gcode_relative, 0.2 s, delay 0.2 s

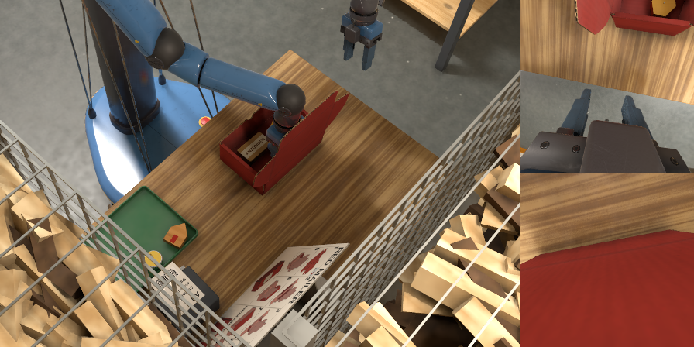R 552 -26 835, 0 -1 -100, -3 -100 1, 45. L 560 242 970, 20 -18 -96, -98 2 -21, 50. Base. Camera 1129 -846 2503, -30 38 -87, 74 67 4

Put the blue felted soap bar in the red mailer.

T1 G91 G1 X0.4 Y0.1 Z-6.0 A0.0 B0.0 C0.0 S33.9
